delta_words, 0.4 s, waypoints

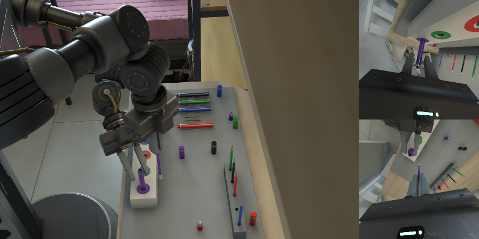R -76 620 558, 1 100 1, 67 -1 74, 5. L -130 741 581, 40 49 -78, 89 0 46, 26. Base. Camera 1742, -3 70 72, 100 4 0

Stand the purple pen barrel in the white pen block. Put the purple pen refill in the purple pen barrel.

R left 48 up 24 away 12 ccw 13 tipleft 1 close 5 L right 1 tipleft 1 B500500500
